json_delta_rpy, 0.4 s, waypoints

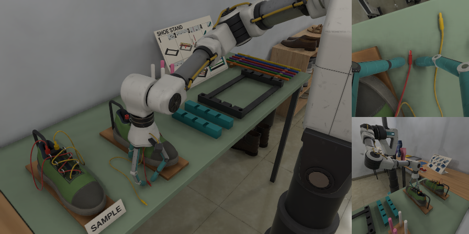R 421 59 812, 0 0 -100, 77 64 0, 85, tips 0 -16 200, 14 8 199, -99 57 192. Camera -10 487 1419, 51 -67 -54, -80 -61 1

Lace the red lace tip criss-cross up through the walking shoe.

{"arm": {"position": {"x": 0.3, "y": 0.2, "z": 0.0}, "grip": 0.44, "thumb": {"thumb_x": 0.0, "thumb_y": 5.9, "thumb_z": 0.0}, "index": {"index_x": -6.0, "index_y": -4.0, "index_z": -1.0}, "middle": {"middle_x": 0.1, "middle_y": -0.1, "middle_z": 0.1}}}
